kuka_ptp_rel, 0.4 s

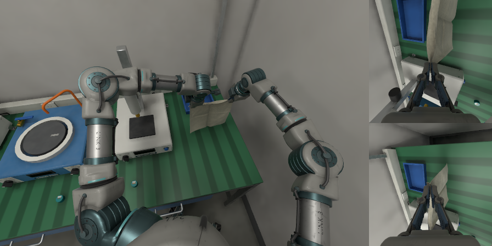R joints 104 4 -94 50 95 -70 102, 689 40 1062, 35 24 -91, -74 -53 -42, 2. L joints 129 29 -125 96 94 -74 6, 581 204 1060, 34 24 -91, -74 -53 -42, 3. Torso joints 343. Base. Camera 86 31 1636, 53 23 -81, 40 -92 0

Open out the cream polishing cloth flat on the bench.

R: PTP_REL {A1 -1.47, A2 5.43, A3 -3.21, A4 10.78, A5 -1.85, A6 4.32, A7 5.64}
R: GRIP(6.1)
L: PTP_REL {A1 -3.69, A2 0.44, A3 1.03, A4 4.87, A5 -4.83, A6 0.54, A7 6.58}
L: GRIP(5.9)
SET_torso({t1 -0.8})
